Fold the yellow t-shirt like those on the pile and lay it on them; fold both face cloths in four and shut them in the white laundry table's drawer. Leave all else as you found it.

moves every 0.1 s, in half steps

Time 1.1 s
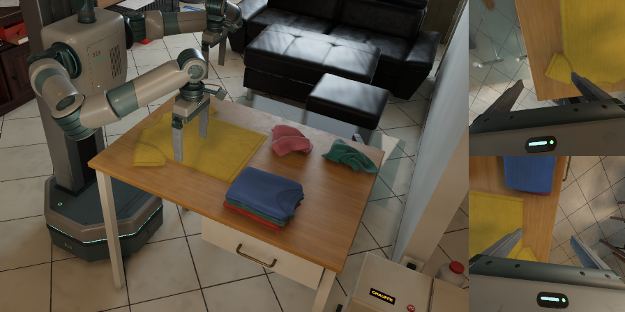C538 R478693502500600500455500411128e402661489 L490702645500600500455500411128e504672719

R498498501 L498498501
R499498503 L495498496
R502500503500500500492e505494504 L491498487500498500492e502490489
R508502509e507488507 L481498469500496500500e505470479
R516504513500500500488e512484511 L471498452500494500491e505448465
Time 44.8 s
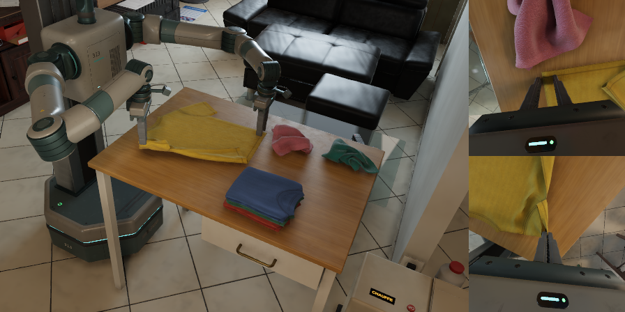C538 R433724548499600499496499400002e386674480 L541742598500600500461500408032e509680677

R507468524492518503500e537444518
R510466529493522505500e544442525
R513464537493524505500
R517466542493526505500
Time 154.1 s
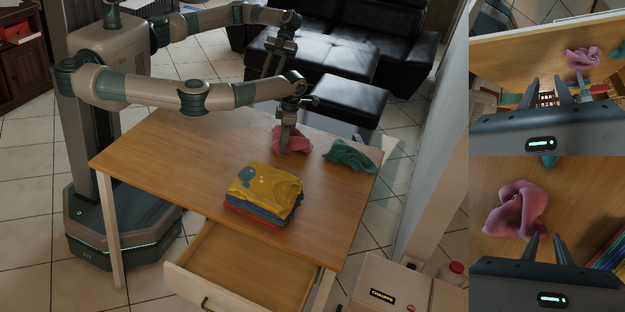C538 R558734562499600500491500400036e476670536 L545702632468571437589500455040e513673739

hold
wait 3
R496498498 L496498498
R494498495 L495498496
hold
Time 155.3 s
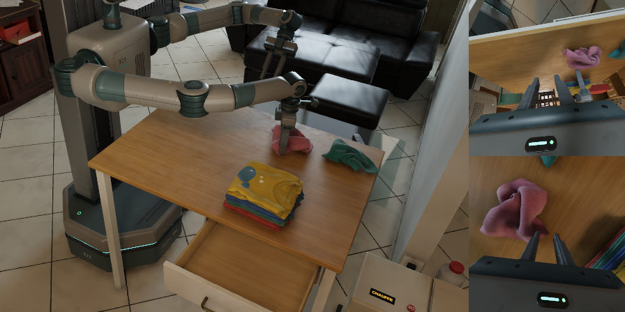C538 R557734562499600500491500400036e476670535 L545702632468571437589500455040e513673739

R497518499
R499522498
R499524498
R498524497
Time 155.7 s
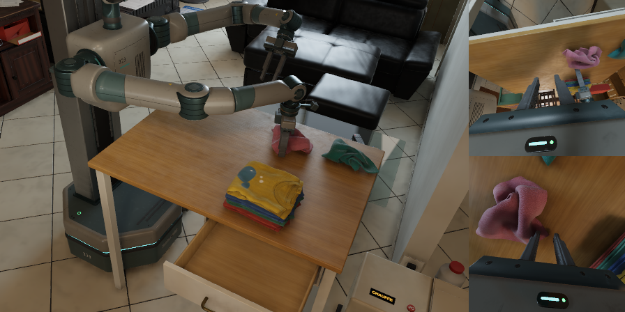C538 R558738562499600500491500400036e476672535 L545702632468571437589500455040e513673739

R496522498
R496518498
hold
hold
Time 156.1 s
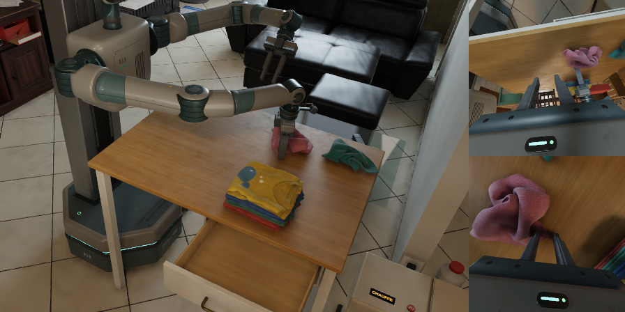C538 R558741561499600500491500400036e476674535 L545702632468571437589500455040e513673739

R497502499
L499498498
hold
hold
R497500502500500500496
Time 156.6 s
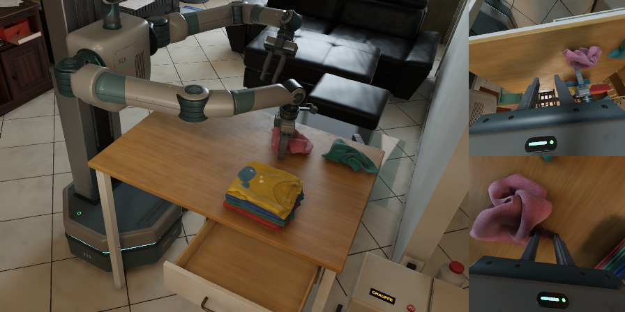C538 R558741561500600500491500400035e476674535 L545702632468571437589500455040e513673739

R498500504500500500491
R498500504
R496500505500500500495
R496500505
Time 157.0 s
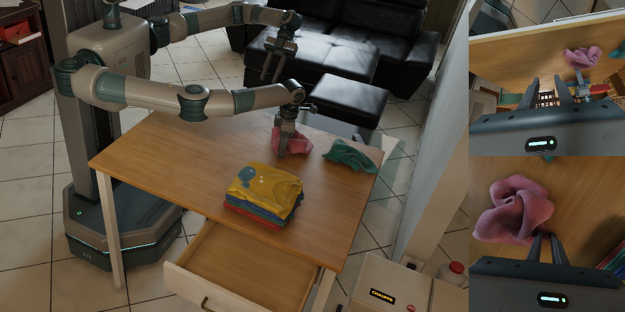C538 R558741562499600500491500400022e476674536 L545702632468571437589500455040e513673739

R495500506499500498496
hold
R496500505500498500495
R496502505
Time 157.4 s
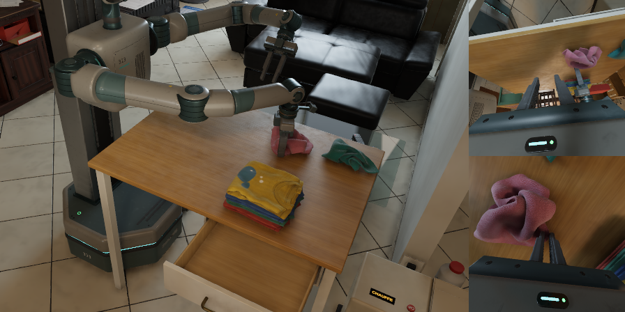C538 R558741563500600500491500400013e476674535 L545702632468571437589500455040e513673739

R497502507500500500497
R497500507500500500500
R497500507500500500497
R497500507
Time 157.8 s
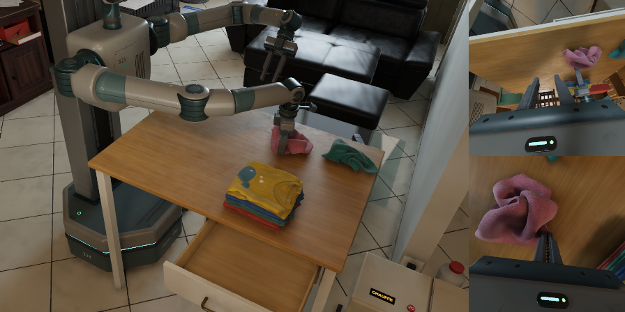C538 R558741564500600500491500400003e477674536 L545702632468571437589500455040e513673739

R497500507
R497500507
R497500507
hold
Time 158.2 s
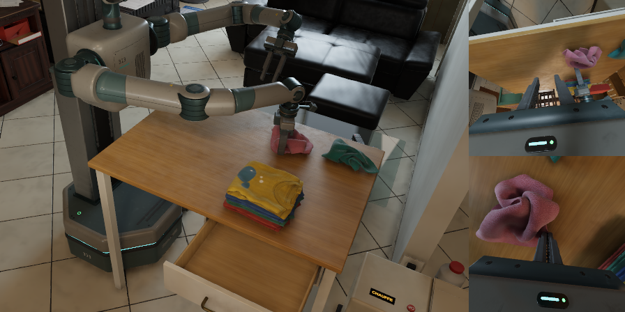C538 R558741565499600500492500400003e477674537 L545702632468571437589500455040e513673739

hold
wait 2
R496496501
R496490501502502499500
R496478501502504499500
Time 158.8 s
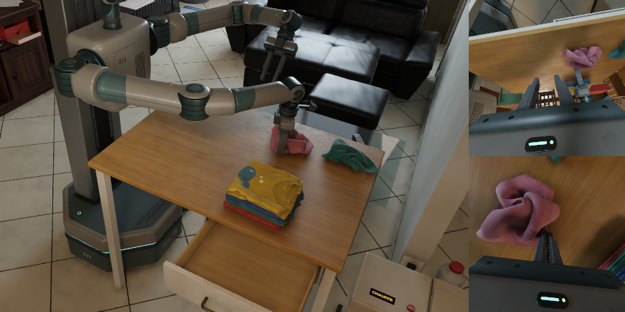C538 R558741565500600500491500400003e477674537 L545702632468571437589500455040e513673739

R497466499501508497500
R496450501502510496495
R494440502502512496500
R489430502504514495500
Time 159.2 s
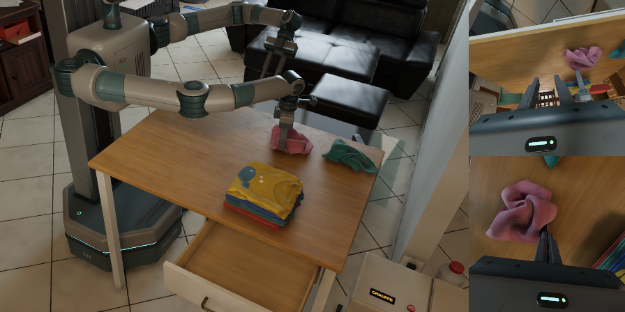C538 R557733565502600501486501401002e476671535 L545702632468571437589500455040e513673739

R488424501504516495500
R487418502505520494500
R487414502508522494500
R485416503511526495500
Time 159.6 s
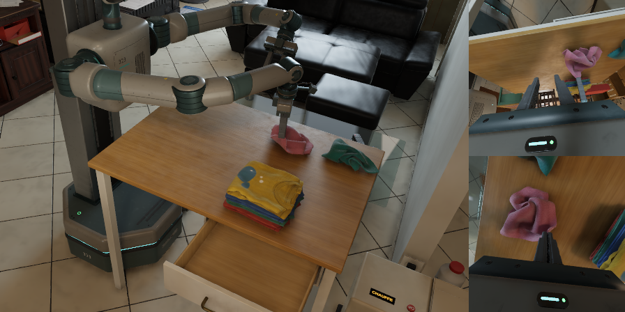C538 R556721566505600504476505403002e474664531 L545702632468571437589500455040e513673739

R482422503515530494500
R480426502518532495500
R477430501521534495500
R474430501521536495500
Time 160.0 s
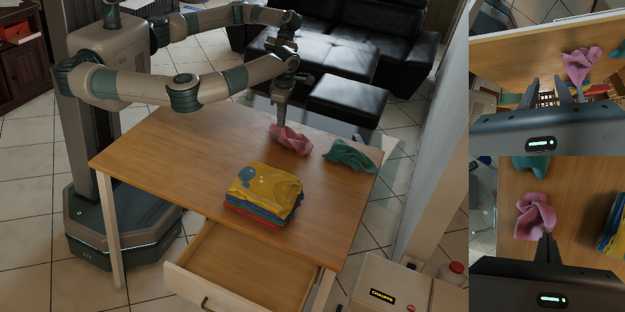C538 R553709566510599512459515410002e471659524 L545702632468571437589500455040e513673739

R474432501521536495500
R471436500521536495500
R471438500523536494500
R469440497523536494500
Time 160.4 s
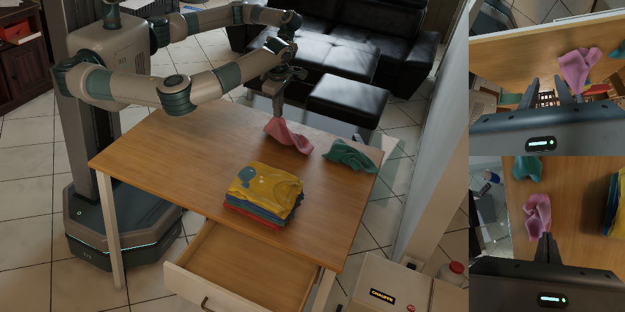C538 R549699566516597520443526422002e466656516 L545702632468571437589500455040e513673739

R468440496523536494500
R465442495523536494500e462484446
R465444495521538495500
R467446494521538495500
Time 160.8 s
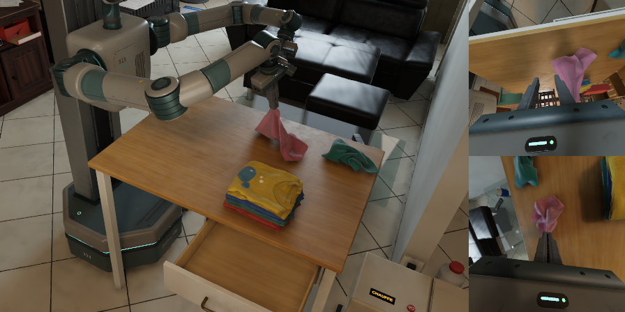C538 R544690566524593527430536439002e459654506 L545702632468571437589500455040e513672739

R466448497523536494500
R467448494523536494500
R467448494522534497500
R464448493525532505500
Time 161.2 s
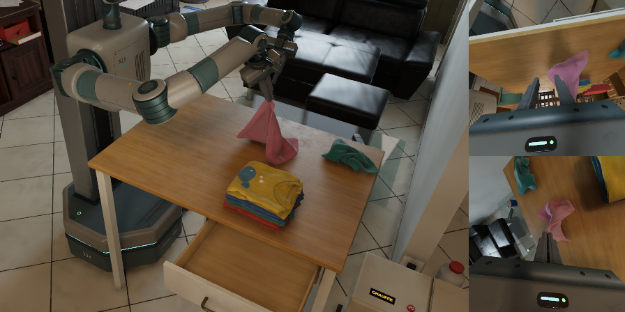C538 R540682565533589532421544458002e452652498 L545702632468571437589500455040e513672739

R462448495527530511500
R462450495527528515500
R459450494529526517500
R458452492529526517500
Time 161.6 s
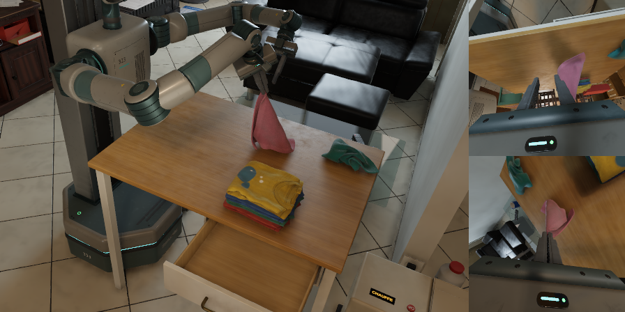C538 R534675564532586540412543478002e448651494 L545702632468571437589500455040e513672739

R458450492530526518500
R457452493528526520500
R458454495528526520500
R458456495529526517500
